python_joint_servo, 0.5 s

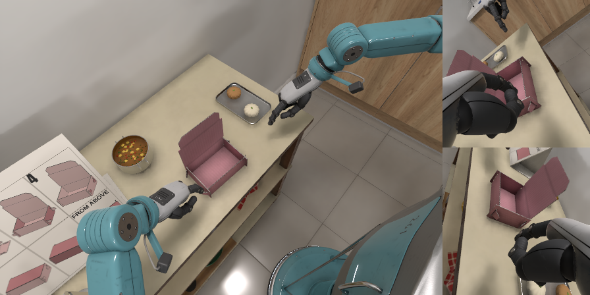R joints 75 62 -73 114 81 -57 -4, 470 -210 927, -2 -4 -100, 58 81 -5, 0, tips 32 78 95, 29 110 121, 5 40 64. L joints 56 43 -39 99 84 -81 -36, 495 189 937, 0 0 -100, -24 97 0, 0, tips 32 -78 94, 29 -110 121, 6 -41 64. Torso joints 285. Base. Camera 289 232 1511, 38 -34 -86, -74 -68 -5
right.servo_j([1.311, 1.079, -1.270, 1.992, 1.416, -0.995, -0.078])
right.gripper.move(0.000)
right.move_thumb(0.032, 0.078, 0.095)
right.move_index(0.029, 0.110, 0.121)
right.move_middle(0.005, 0.040, 0.064)
left.servo_j([0.984, 0.753, -0.688, 1.731, 1.475, -1.421, -0.631])
left.gripper.move(0.000)
left.move_thumb(0.032, -0.078, 0.094)
left.move_index(0.029, -0.110, 0.121)
left.move_middle(0.006, -0.041, 0.064)
torso.move(0.285)
base.move(0.000, 0.000, 0.000)

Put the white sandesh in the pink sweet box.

right.servo_j([1.312, 1.083, -1.270, 2.004, 1.410, -0.996, -0.069])
right.move_thumb(0.032, 0.078, 0.094)
right.move_index(0.029, 0.111, 0.121)
left.servo_j([0.980, 0.760, -0.685, 1.742, 1.477, -1.420, -0.628])
left.move_index(0.029, -0.109, 0.121)
left.move_middle(0.006, -0.041, 0.063)
base.move(0.051, -0.013, 0.000)
